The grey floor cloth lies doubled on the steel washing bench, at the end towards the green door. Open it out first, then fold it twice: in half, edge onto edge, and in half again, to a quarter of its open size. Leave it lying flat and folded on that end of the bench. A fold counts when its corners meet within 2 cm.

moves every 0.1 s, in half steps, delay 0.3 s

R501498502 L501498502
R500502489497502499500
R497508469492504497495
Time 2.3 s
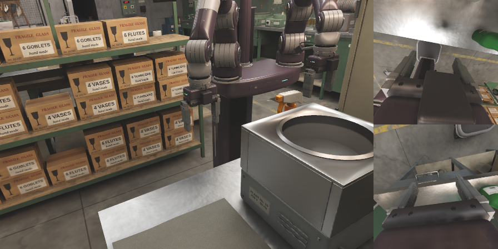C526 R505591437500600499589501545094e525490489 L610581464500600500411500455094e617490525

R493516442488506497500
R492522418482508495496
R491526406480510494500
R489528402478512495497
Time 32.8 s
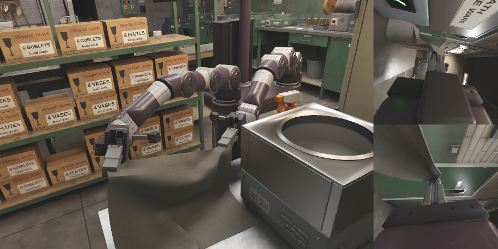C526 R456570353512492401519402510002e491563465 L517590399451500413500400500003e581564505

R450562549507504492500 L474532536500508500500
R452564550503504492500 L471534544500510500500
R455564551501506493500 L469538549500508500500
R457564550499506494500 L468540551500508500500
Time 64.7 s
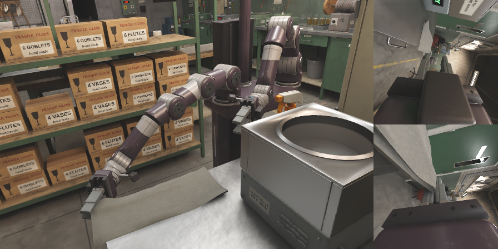C526 R425618376485500401500400500007e480587475 L534595437443517420490401486030e591531521

R527456506493500534500
R530456504492498536500
R533460505495498537500
R536462506497498537500
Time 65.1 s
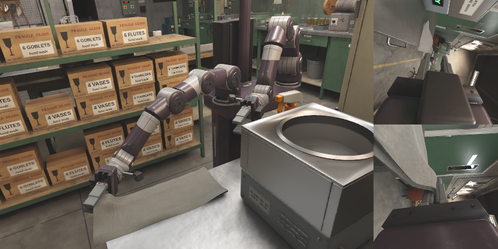C526 R429612376485493401518402504007e481581474 L534595437443517420490401486030e591531521

R538464507497496537500
R540466506497494537500
R540468506499494536500
R542468505499496538500
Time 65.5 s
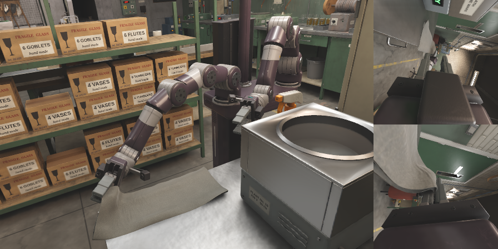C526 R436604377489486402545411508007e483573474 L534595437443517420490401486030e591531521

R543470507498494538500
R543474509497492537500
R542476510496492535500
R542478510494492536500
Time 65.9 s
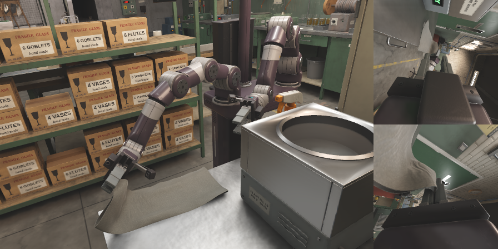C526 R445598378496482402568427511007e485566474 L534595437443517420490401486030e591531521

R542480512494490536500
R542482512494488536500
R542484512494488536500
R543486513494488536500
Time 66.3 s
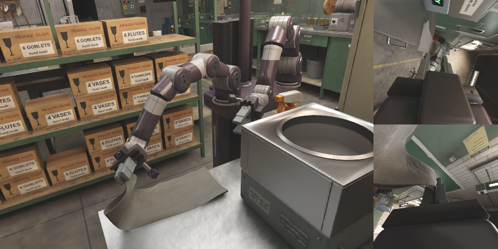C526 R454593380507479402584448517007e486561474 L534595437443517420490401486030e591531521

R543488513494490536500
R542490516493490534500
R542490516493488534500
R543494518491488535500
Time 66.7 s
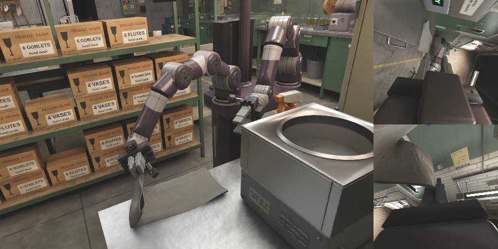C526 R463591382521479404593474526007e487558475 L534595437443517420490401486030e591531521

R543496518487488534500
R541498519485488531500
R542498521485486531500
R541500523486486533500
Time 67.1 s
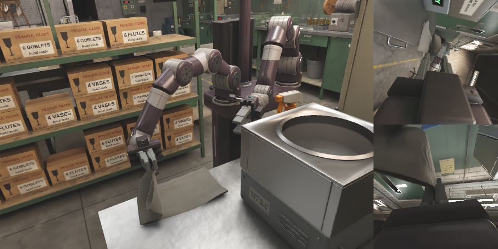C526 R472590385533480408594500534007e489556476 L534595437443517420490401486030e591531521

R541504523486488533500
R541506523483488532500
R539506524483486532500
R540510526483488530500
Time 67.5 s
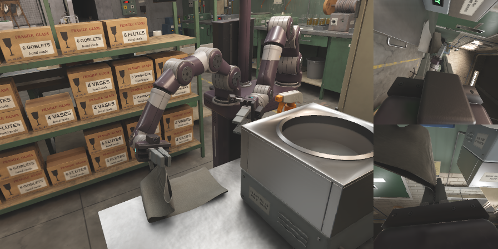C526 R481590389546480414588526541007e489556477 L534595437443517420490401486030e591531521

R540512526480492529500
R541516528477492528500
R540518530476492529500
R540520530476492530500
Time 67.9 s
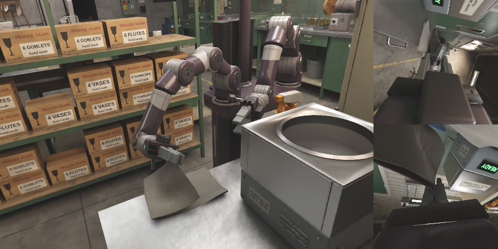C526 R489593394557481420575551542007e490556477 L534595437443517420490401486030e591531521

R537520529478492530500
R537524529477494528500
R535526530477496528500
R532524527478498525500
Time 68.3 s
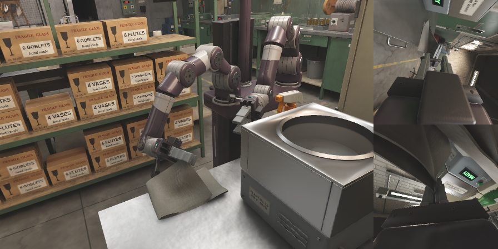C526 R498598400566481427559573534007e491558477 L534595437443517420490401486030e591531521

R525518522483498521500
R515510513490498511500
hold
hold
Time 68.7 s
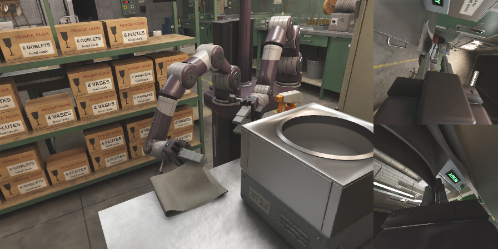C526 R505603406571483431543587522007e492559478 L534595437443517420490401486030e591531521

hold
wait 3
R499498503
hold
hold
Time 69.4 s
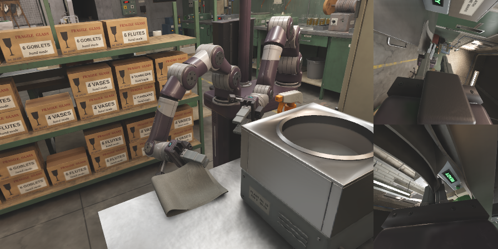C526 R506604407572483432540589520007e492560478 L534595437443517420490401486030e591531521

hold
R507504506499498512500
R510512508497498523500
R514516511495496528500
R515518513494496531500
R515518513496496530500
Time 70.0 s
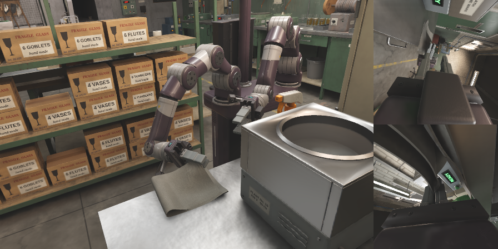C526 R506605407572485433537591520007e492560478 L534595437443517420490401486030e591531521

R515516513496496530500
R515516513495496528500
R512514512495496524500
R508508507498498514500
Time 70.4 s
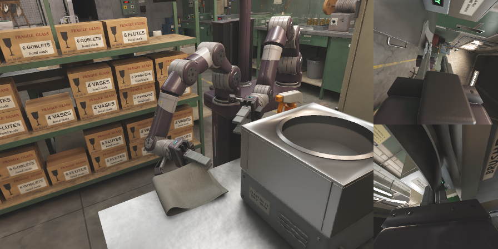C526 R509609409576499435516597517007e494556479 L534595437443517420490401486030e591531521

hold
R501498502501500502500
hold
R501496502500500500510
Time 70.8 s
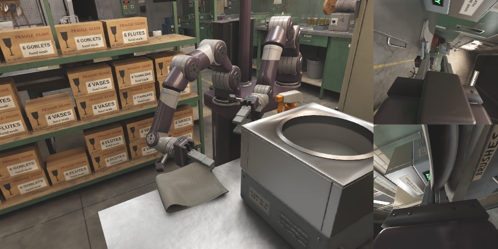C526 R511613411576510436499599514007e495553480 L534595437443517420490401486030e591531521

R501492502
R503490503
R514492507
R528494514
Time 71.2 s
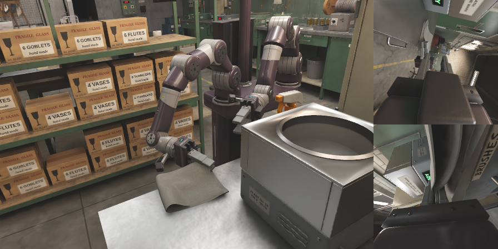C526 R511613411576511436498599515007e495553481 L534595437443517420490401486030e591531521

R536492517
R539486518501500502500
R530466513505508511500
R518448505510516517497
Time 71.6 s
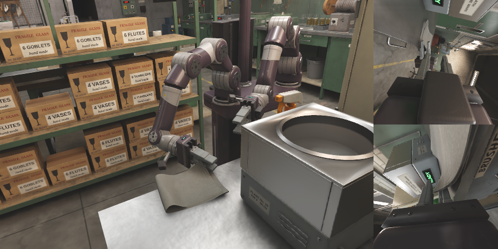C526 R514612412576511436499599515017e497551481 L534595437443517420490401486030e591531521

R495452489513520520500
R472468471513524520497
R454482455514526518500
R446490448516528517500
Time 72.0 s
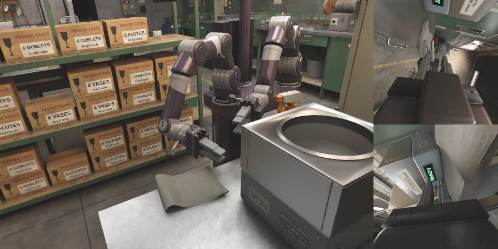C526 R520605414571518432493598519014e504539486 L534595437443517420490401486030e591531521

R443494447514528518500
R443494447514528518496
R441498447515530515500
R439502448518530512500
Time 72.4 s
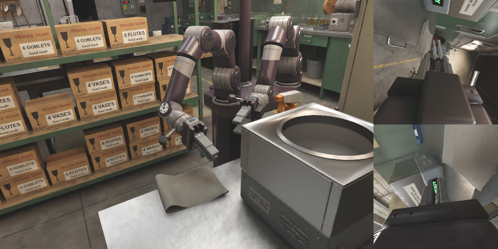C526 R511601405553535423484593532011e509531489 L534595437443517420490402486030e591531521

R438508451519530509500
R437514454519530507495
R436516454520530506500
R438516455520530506500
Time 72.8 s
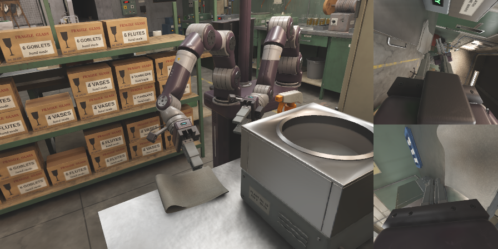C526 R498601393532549419483587547004e510529486 L534595437443517420490401486030e591531521

R449512464516526506500
R462506473511520504500
R480502485505512502500
R494500496
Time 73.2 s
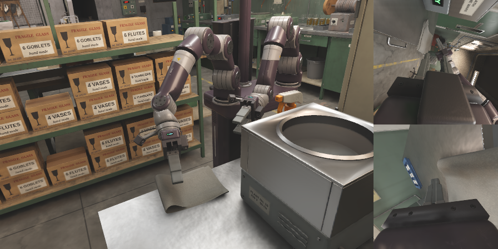C526 R485604383512563423492578562000e508531478 L534595437443517420490402486030e591531521

hold
hold
hold
R499508507
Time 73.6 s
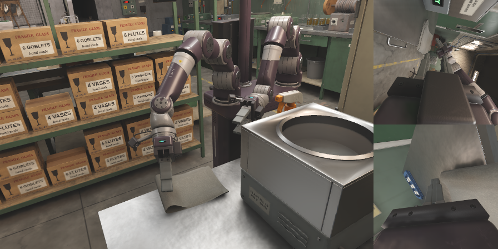C526 R479606379504567425496575566000e508533474 L534595437443517420490401486030e591531521

R498516510
R500520509
R501520508
R505518506
R510516507
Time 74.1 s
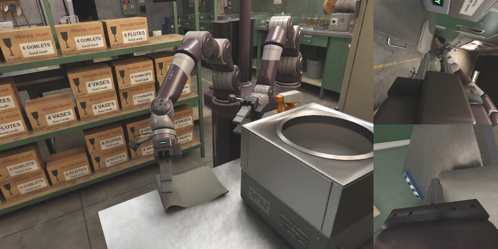C526 R479608379504566425496575566000e507534474 L534595437443517420490401486030e591531521

R511516506
R509516505502500499500
R509516505
R508514503
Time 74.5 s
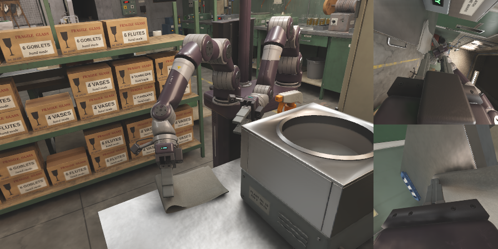C526 R480612380504566425496575566000e507536474 L534595437443517420490402486030e591531521

R505506491498498501500
R502502479500494500500
R500500471500494500500
R501500469500494500500
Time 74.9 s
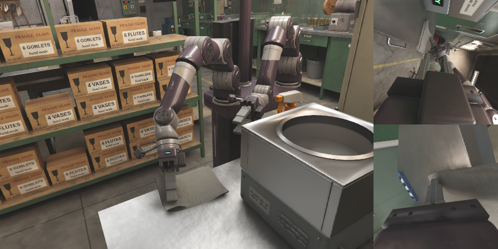C526 R482616381504567426497574567000e508538473 L534595437443517420490402486030e591531521

R500500467500494500500
R500500467500494500500
R500502467500492500500
R502500466500492500500
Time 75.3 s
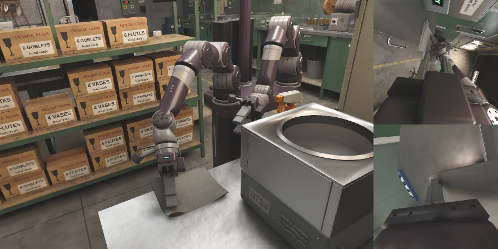C526 R482616375507567426494574567000e506541470 L534595437443517420490401486030e591531521

R501500469500494500500
R501502469500494500500
R499500470500494500500
R501500473500496500500
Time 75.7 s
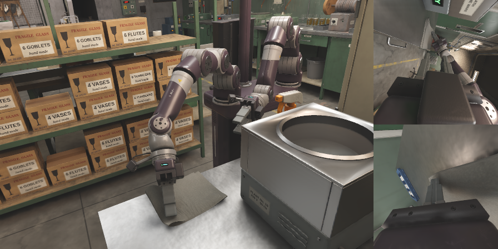C526 R482616367511567427490574566000e505547465 L534595437443517420490401486030e591531521

R502502484
hold
hold
hold
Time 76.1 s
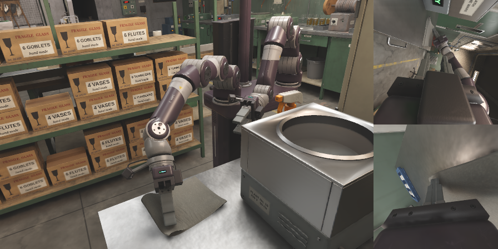C526 R482616360514567427487574566000e504554461 L534595437443517420490402486030e591531521

R501486502
R500470504499498498500
R495456509496496500500
R489450516490496498500
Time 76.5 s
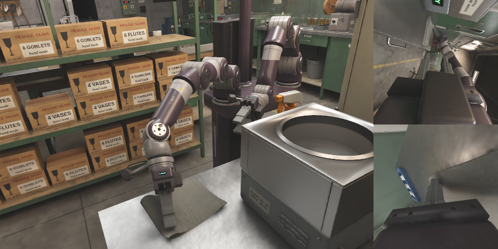C526 R482616360514567427487574566000e504555460 L534595437443517420490401486030e591531521

R483458525482492495500
R473472532475488494500
R467484534470486492500
R468490536470486492500
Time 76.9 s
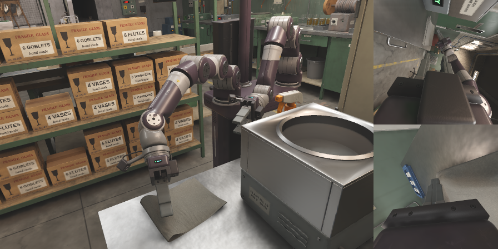C526 R480607361517563424487578561000e503551463 L534595437443517420490401486030e591531521

R470498535470488492500
R470504535469488490500
R473506532472490491500
R479506527479492492500
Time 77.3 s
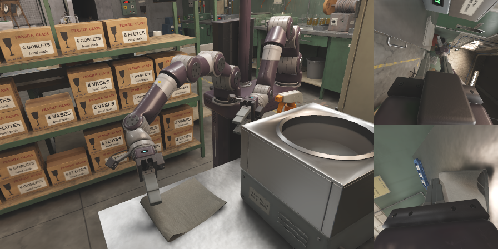C526 R473605369528544415486590542000e496551469 L534595437443517420490402486030e591531521

R489504516489496494500
hold
R503496503498500501500
hold
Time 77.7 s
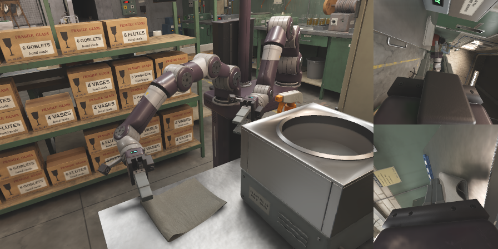C526 R467606374536527411490596525000e488560472 L534595437443517420490402486030e591531521

hold
R501510502
R501522502
R502526504
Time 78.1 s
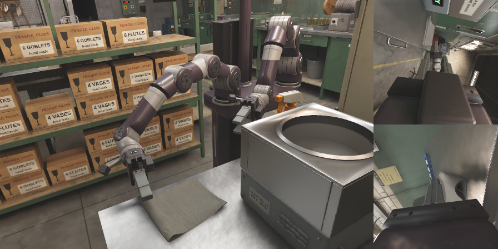C526 R467606375536526410490597524000e488561473 L534595437443517420490401486030e591531521

R502526505
R505516506500500500500
R510508507
R511504506
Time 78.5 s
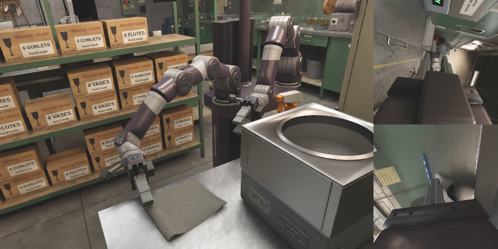C526 R467611375536526410490597524000e487564472 L534595437443517420490402486030e591531521

R512502508
R512500508
R512500508
hold
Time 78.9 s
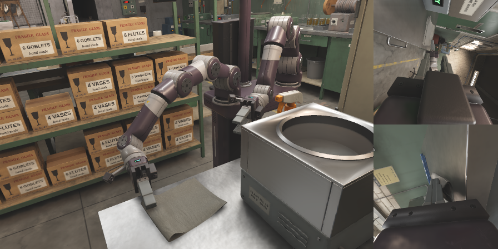C526 R469614375536526410490597524000e488565472 L534595437443517420490401486030e591531521

hold
R503498503
hold
R503494503
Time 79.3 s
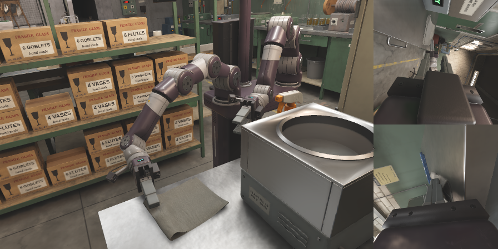C526 R471614376536526410490597524000e489563472 L534595437443517420490401486030e591531521

R502484504
R504472505503500501500
R523470516508498503500
R545476528511496504500
R560486537513496505500
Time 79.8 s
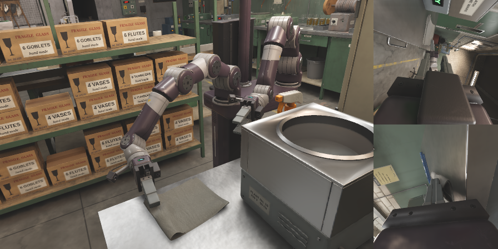C526 R471613376536526410490597524000e489562472 L534595437443517420490401486030e591531521

R566498540514496507500
R559512535511494506500
R547522527511492504500
R527528516
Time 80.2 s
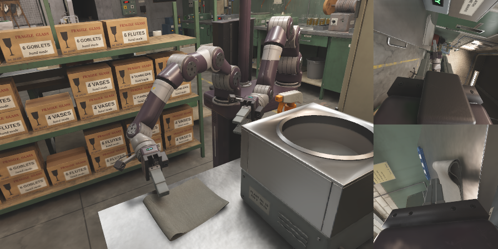C526 R479609381537533413487594531000e494549475 L534595437443517420490401486030e591531521

R510524508
R504516505
R502508505
R498502514
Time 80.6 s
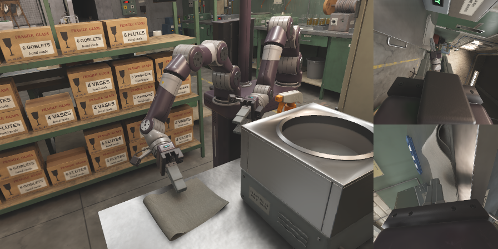C526 R489613387538540417483591537000e498545476 L534595437443517420490401486030e591531521

R492498526
R489496534
R488496536
R490498535
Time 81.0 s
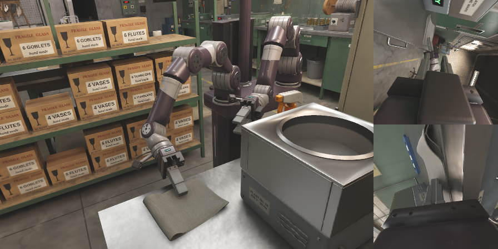C526 R489616388539541417483591537000e498546476 L534595437443517420490401486030e591531521

R492496530
R495482524492500497500
R498468521483500492511
R504468529475498489500
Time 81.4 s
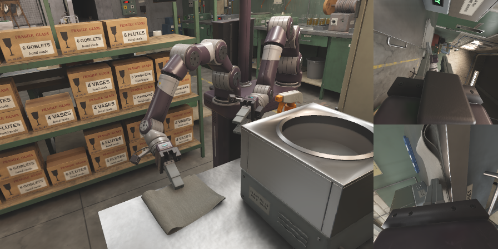C526 R486616395539541417483591537000e496544480 L534595437443517420490401486030e591531521

R506474539469496485510
R507476545466494482500
R509480549464496483508
R515490548464498483500
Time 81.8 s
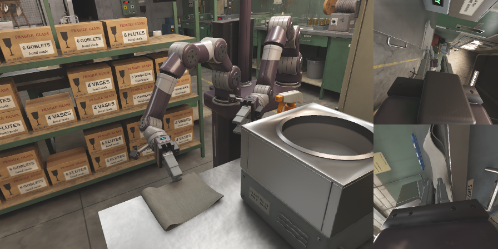C526 R485612401541529413487596527011e494543484 L534595437443517420490401486030e591531521

R520502550463498481507
R522510549463498481500
R524516548464498483505
R522514545468500483500
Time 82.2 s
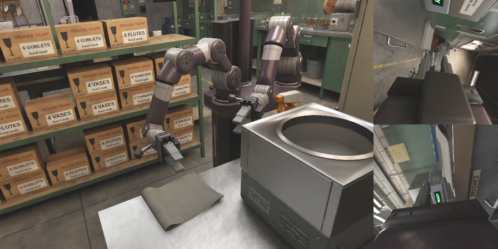C526 R487608411545501411499600501028e490550487 L534595437443517420490401486030e591531521

R519512537474500485500
R512506523483500492500
hold
hold
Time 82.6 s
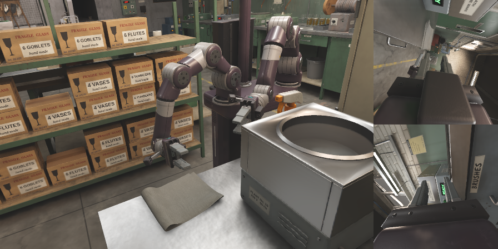C526 R491611421544473414512596476040e486563487 L534595437443517420490402486030e591531521

hold
hold
hold
R502500499
hold
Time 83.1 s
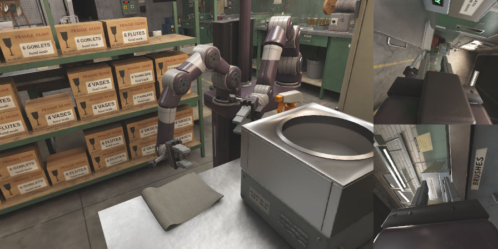C526 R493612423543466416515594469040e486568487 L534595437443517420490401486030e591531521

hold
hold
R506492493511500506497
R511486484523500512496
R515484480529498516500
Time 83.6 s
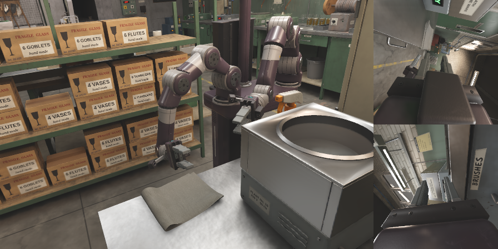C526 R493613423543466416515594469040e486568487 L534595437443517420490401486030e591531521

R515486476532498517500
R517490470532500517500
R521496464532500517500
R521500460532500517500
